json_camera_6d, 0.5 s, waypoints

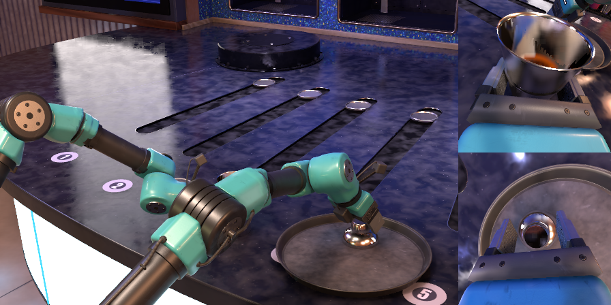R 320 158 1589, 50 60 63, 61 27 -74, 68. L 12 124 1656, 99 11 6, 1 38 -92, 79. Camera 823, -5 -92 -38
{"right": {"position": [0.320, 0.158, 1.589], "rotation": [0.616, -0.753, 0.233, 0.612, 0.271, -0.743], "gripper": 0.068}, "left": {"position": [0.012, 0.124, 1.656], "rotation": [0.121, -0.917, -0.379, 0.012, 0.384, -0.923], "gripper": 0.079}}

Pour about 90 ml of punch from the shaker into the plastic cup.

{"right": {"position": [0.319, 0.153, 1.586], "rotation": [0.616, -0.752, 0.233, 0.612, 0.272, -0.742], "gripper": 0.068}, "left": {"position": [0.008, 0.107, 1.649], "rotation": [0.124, -0.924, -0.361, 0.011, 0.365, -0.931], "gripper": 0.065}}
